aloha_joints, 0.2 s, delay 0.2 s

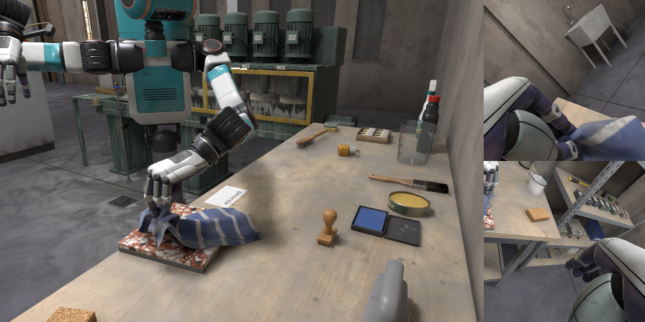R joints 100 92 -73 135 -98 81 -136, 379 -331 299, 0 0 -100, 100 0 0, 93, tips 15 -10 122, 21 103 119, 4 105 123, -13 105 119, -28 101 98. L joints 55 7 -30 59 72 -67 -52, 655 -39 102, 10 -32 -94, -31 89 -33, 0, tips 16 -39 123, 24 -52 120, 9 -52 124, -8 -29 64, -17 -31 56. Torso joints 476. Camera 1238 -27 411, -90 25 -34, 27 96 0
[0.966, 0.126, -0.525, 1.029, 1.255, -1.178, -0.902, 0.00, 0.016, -0.039, 0.123, 0.024, -0.052, 0.120, 0.009, -0.052, 0.124, -0.008, -0.029, 0.064, -0.017, -0.031, 0.056, 1.748, 1.602, -1.271, 2.355, -1.702, 1.421, -2.376, 1.00, 0.015, -0.010, 0.122, 0.021, 0.103, 0.119, 0.004, 0.105, 0.123, -0.013, 0.105, 0.119, -0.028, 0.101, 0.098, 0.476]

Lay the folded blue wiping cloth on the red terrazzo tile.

[0.983, 0.006, -0.509, 0.780, 1.284, -1.059, -1.094, 0.01, 0.017, -0.058, 0.115, 0.022, -0.046, 0.118, 0.006, -0.042, 0.119, -0.008, -0.029, 0.063, -0.016, -0.031, 0.057, 1.748, 1.600, -1.271, 2.355, -1.702, 1.422, -2.375, 1.00, 0.015, -0.010, 0.122, 0.021, 0.103, 0.119, 0.004, 0.105, 0.123, -0.013, 0.105, 0.119, -0.028, 0.101, 0.098, 0.476]
